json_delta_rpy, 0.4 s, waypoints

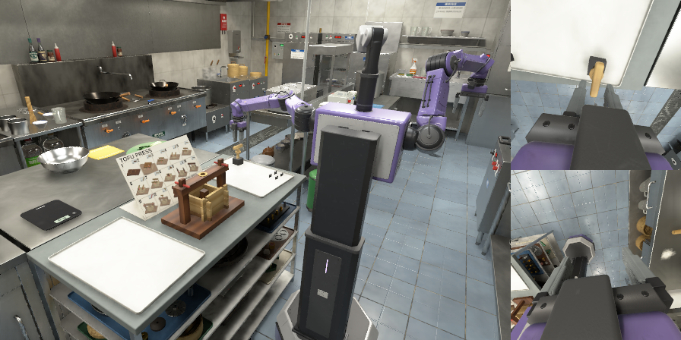R 528 -363 458, 0 0 -100, 0 -100 0, 94. L 304 767 160, -1 0 -100, 10 100 0, 36. Base. Camera -1225 -269 805, 78 46 -42, 52 -86 2

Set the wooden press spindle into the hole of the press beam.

{"right": {"position": {"x": 0.0, "y": -0.1, "z": -0.2}}, "left": {"position": {"x": 0.3, "y": 1.0, "z": -33.9}, "rotation": {"roll": 0.1, "pitch": -0.1, "yaw": 0.0}}, "base": {"forward": 0.1, "left": 0.0, "turn_left": 0.0}}
